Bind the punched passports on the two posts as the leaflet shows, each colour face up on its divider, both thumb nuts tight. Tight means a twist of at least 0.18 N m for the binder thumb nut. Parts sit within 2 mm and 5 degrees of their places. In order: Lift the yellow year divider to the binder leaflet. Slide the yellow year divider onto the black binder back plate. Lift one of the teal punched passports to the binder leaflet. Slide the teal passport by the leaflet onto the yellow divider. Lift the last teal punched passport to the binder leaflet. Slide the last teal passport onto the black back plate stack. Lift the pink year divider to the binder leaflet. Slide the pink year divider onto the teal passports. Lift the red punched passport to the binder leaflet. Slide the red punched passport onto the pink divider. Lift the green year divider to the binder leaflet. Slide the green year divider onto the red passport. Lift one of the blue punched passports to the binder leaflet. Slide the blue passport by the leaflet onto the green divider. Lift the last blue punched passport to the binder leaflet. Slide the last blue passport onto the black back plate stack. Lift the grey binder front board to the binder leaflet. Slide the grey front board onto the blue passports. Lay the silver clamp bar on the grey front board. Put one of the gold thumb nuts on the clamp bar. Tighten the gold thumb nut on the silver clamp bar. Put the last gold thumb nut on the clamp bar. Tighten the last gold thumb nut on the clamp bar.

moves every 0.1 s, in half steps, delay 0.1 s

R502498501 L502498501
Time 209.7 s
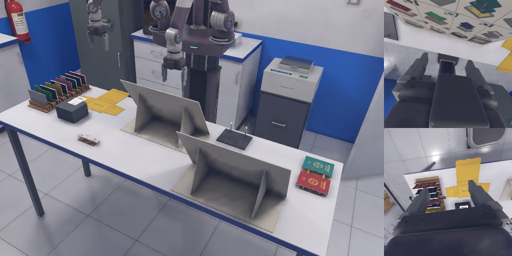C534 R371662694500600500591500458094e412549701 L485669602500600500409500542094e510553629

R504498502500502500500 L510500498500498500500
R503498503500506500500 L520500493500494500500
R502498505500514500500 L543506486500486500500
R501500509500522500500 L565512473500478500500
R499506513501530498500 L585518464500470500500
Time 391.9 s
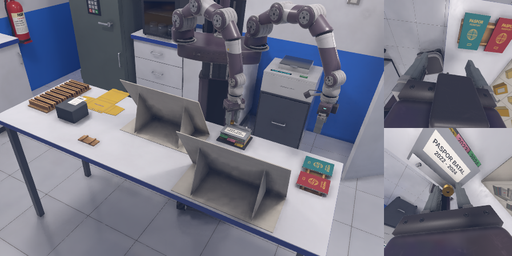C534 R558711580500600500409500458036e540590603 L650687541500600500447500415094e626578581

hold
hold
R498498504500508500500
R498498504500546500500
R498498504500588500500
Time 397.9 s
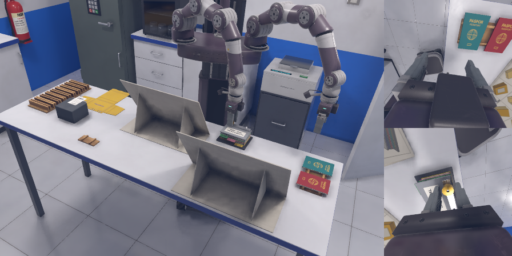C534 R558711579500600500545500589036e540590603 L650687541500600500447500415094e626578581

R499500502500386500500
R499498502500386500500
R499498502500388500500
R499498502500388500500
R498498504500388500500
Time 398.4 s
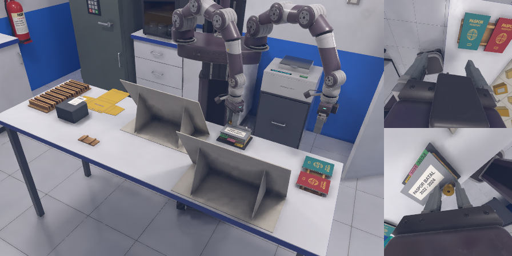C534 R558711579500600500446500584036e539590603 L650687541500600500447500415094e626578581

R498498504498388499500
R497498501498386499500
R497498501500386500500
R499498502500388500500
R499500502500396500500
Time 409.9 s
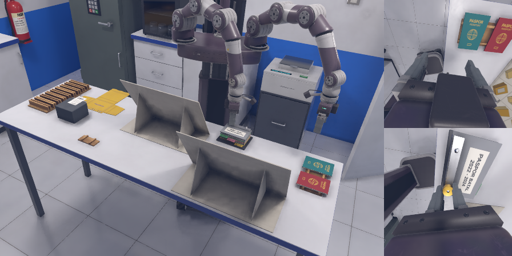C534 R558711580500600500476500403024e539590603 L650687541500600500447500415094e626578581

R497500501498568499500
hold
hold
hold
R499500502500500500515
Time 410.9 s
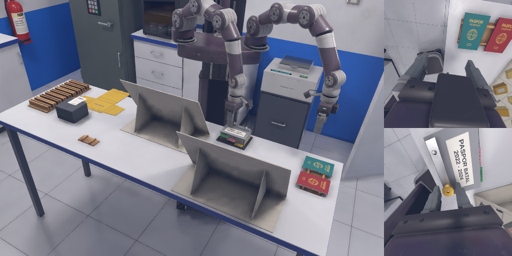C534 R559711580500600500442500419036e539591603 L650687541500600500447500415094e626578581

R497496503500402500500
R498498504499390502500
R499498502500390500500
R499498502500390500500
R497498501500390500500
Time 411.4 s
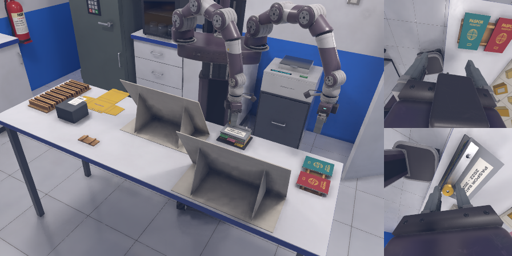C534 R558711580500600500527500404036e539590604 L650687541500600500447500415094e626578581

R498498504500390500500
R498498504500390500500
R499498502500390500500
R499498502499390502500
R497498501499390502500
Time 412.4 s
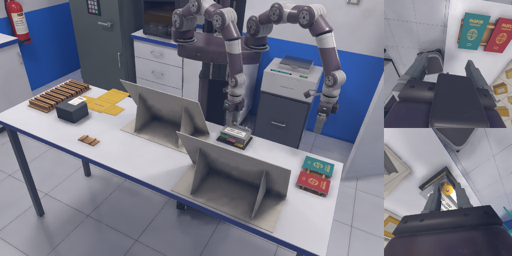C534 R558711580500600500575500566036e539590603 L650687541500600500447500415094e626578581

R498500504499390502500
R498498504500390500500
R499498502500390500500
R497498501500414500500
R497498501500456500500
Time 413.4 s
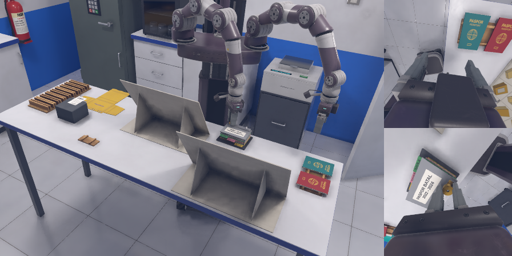C534 R558711580500600500475500597024e539590603 L650687541500600500447500415094e626578581

hold
R500498500498522499500
R500498500498558499500
R500498500500584500500
R500498500500592500500
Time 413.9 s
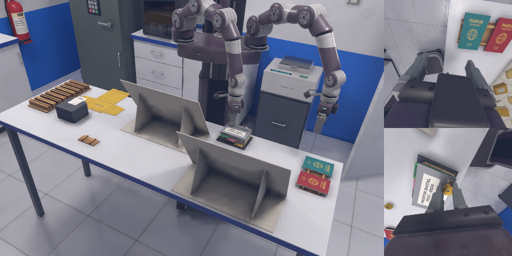C534 R558711580500600500501500600024e539590603 L650687541500600500447500415094e626578581

R500498500498594499500
R500498500498594499500
R500498500498594499500
R500498500498594499500
R500498500498594499500
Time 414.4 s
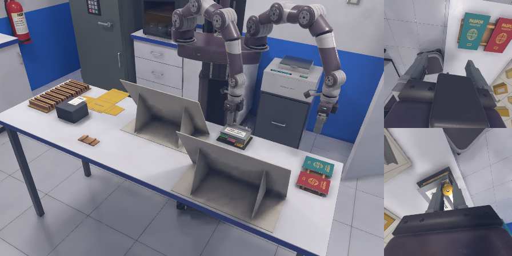C534 R558711580500600500576500565024e539590603 L650687541500600500447500415094e626578581

R500498500498596499500
R500498500498590499500
R500496500498580499500
R500496500498574499500
R500496500498572499500
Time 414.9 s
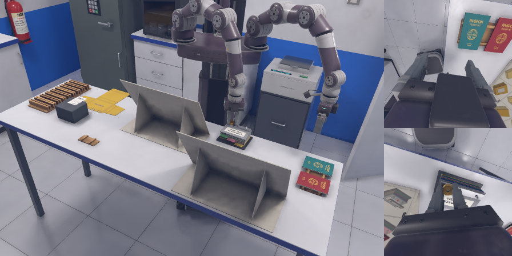C534 R558711580500600500600500492024e539590603 L650687541500600500447500415094e626578581

R500496500498560499500
R500496500498542499500
R500496500500530500500
R499498502500488500500
hold
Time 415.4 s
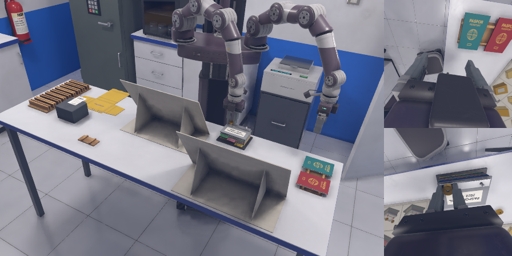C534 R558711580499600500589501454024e539590603 L650687541500600500447500415094e626578581

hold
hold
hold
R499498502500520500500
R499498502500544500500
R499498502498556499500
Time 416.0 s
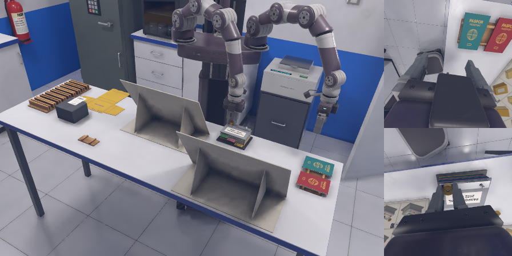C534 R558711580499600500589501454024e539590603 L650687541500600500447500415094e626578581

R499498502498556499500
R499498502500556500500
R499498502500554500500
R499498502498536499500
hold
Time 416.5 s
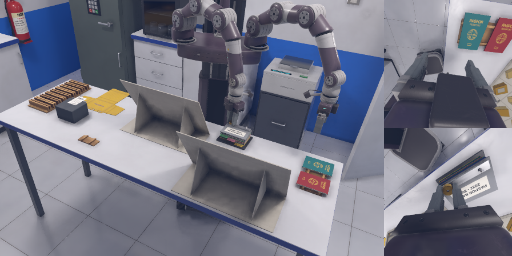C534 R558711580499600500559500419024e540590604 L650687541500600500447500415094e626578581

hold
R499498502500504500500
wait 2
R499498502501504498514 L487500499500496500500
R499498502501504498512 L474502494500490500500
R497498501500502500500 L452508486500482500500
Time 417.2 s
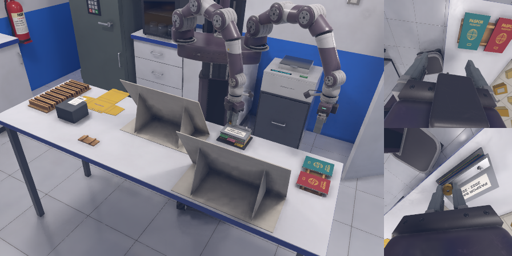C534 R558711580499600500557500417036e539590604 L649688541500600500448500414094e625578580

R497498503 L429512479500474500500
R497488503 L411518474500468500500
R496474505500502500500 L404522470500466500460
R486452507500506500500 L400524469498464499460
R474434511500510500500 L400522469497464501467
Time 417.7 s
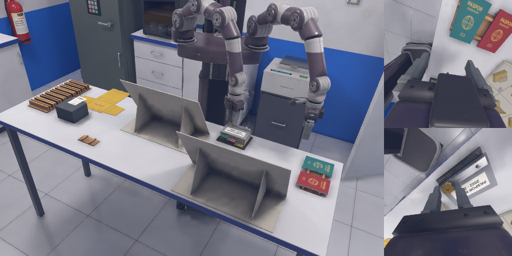C534 R558708580499600500555500417036e539588604 L631692534500600501470501405079e615580574

R456424516500514500500 L398520470497464501500
R441420521500516500500 L398520470499464502500
R432418521500518500500 L398522470499464502500
R427420524502518501500 L398522468498464499500
R427420524502518501500 L398524468498464499500
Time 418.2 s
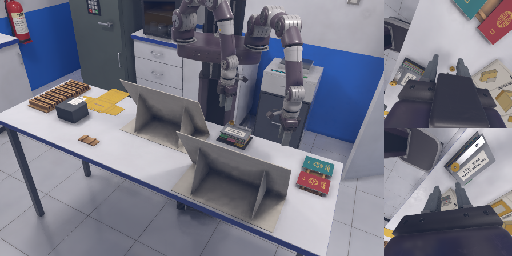C534 R546689584500600499545499411036e529568609 L605699525500600501503501400046e598587568

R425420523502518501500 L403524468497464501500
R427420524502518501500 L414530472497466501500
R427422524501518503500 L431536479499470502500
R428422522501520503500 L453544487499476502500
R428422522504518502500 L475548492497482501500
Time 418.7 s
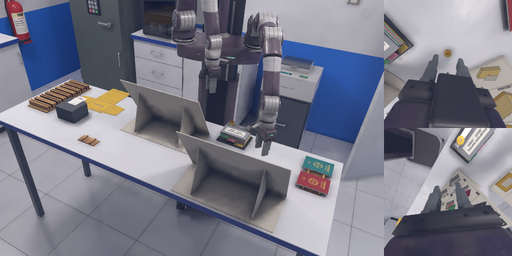C534 R527668589501600499530498404036e513549619 L582707517501600501534501406046e584599565

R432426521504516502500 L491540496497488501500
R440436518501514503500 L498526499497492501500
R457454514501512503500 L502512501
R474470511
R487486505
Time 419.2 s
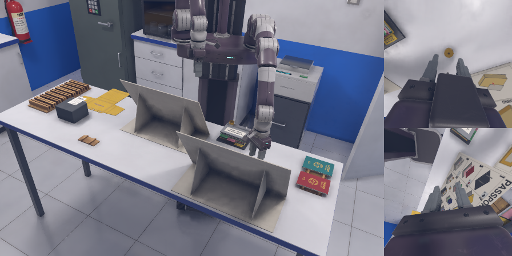C534 R512651593501600499516499401036e501538634 L578716516500600500544500410046e582608564

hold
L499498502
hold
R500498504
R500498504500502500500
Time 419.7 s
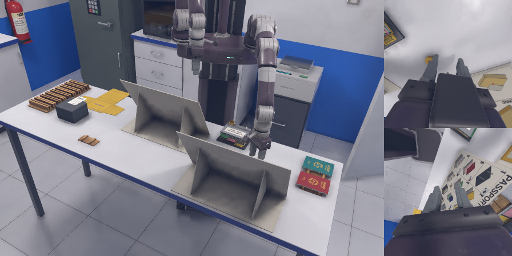C534 R510650593500600500515500401036e500537635 L578716516500600500544500410046e582608564

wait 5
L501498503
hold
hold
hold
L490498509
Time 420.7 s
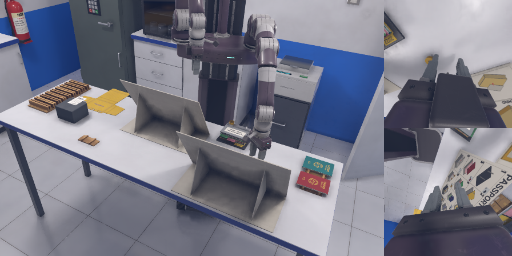C534 R510650593500600500514500401036e500537635 L579716516500600500544500410046e582608564

L475498518
L457498530
L447498538
L452498536
L466498525
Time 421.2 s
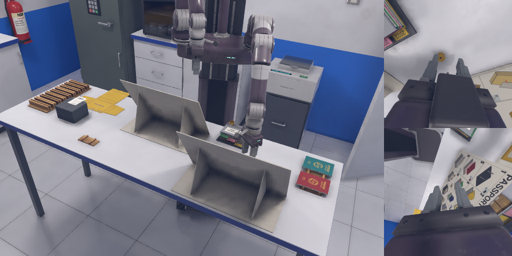C534 R510650593500600500514500401036e500537635 L569716522500600500544500410046e577605565

L482498512
hold
hold
hold
hold
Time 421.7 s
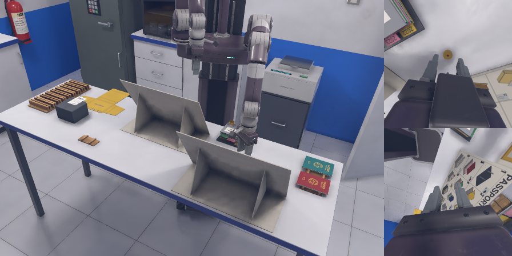C534 R510650593500600500514500401036e500537635 L566716524500600500544500410046e574603566

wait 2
L499510502
L499524502
L499536502
L500540500
L500534500
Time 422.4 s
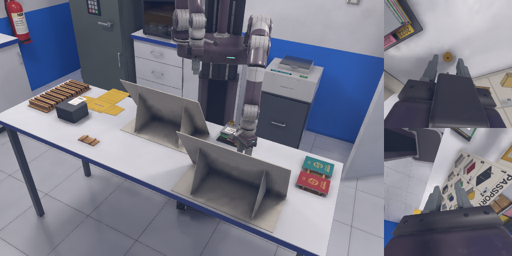C534 R510650593500600500514500401036e500537635 L566721524500600500544500410046e574608566

L499522502
L499508502
hold
hold
L501498503500498500460
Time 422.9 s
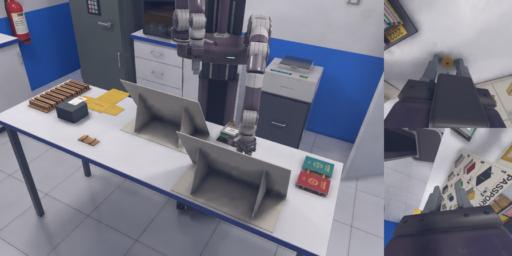C534 R510650593500600500514500401036e500537635 L566726524500600500544500410046e574614566

L501498503500498500460
L499498502500500500465
hold
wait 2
L501488503
L501476503
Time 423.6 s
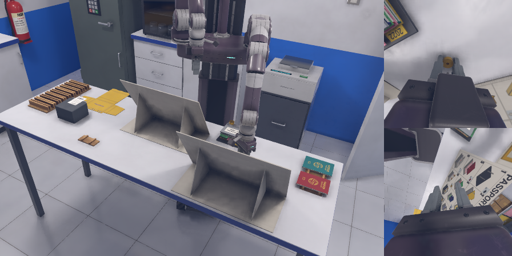C534 R510650593500600500514500401036e500537635 L566726524500600500544500410026e574614566

L502456501500502500500
L499438502
L498424506500502500500
L497420512502504501500
L494420524503504499500
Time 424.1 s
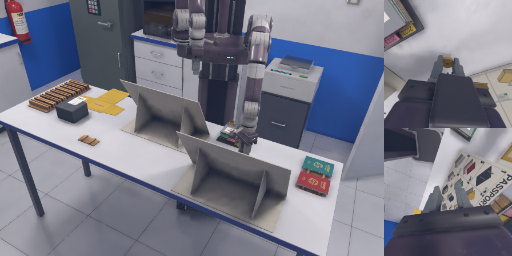C534 R510650593500600500514500401036e500537635 L566714524500600499543499410026e574601566

L491424537503504499500
L488428554501506498500
L484432563500506500500
L484440563502504501500
L486450555503504499500
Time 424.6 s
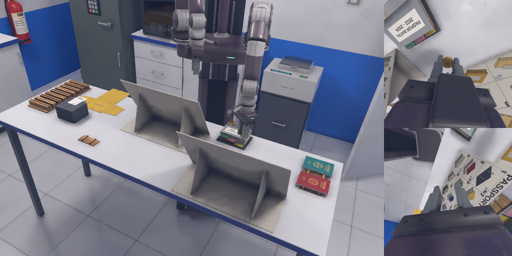C534 R510650593500600500514500401036e500537635 L563695534500600499539499408026e572579573

L490466539
L494480524502502501500
L497490512
hold
hold
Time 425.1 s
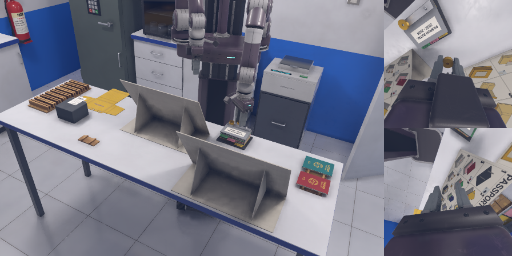C534 R510650593500600500514500401036e500537635 L561687543500600500537500407026e570570578

hold
B496501500
B485505500
B470510500
B457514500
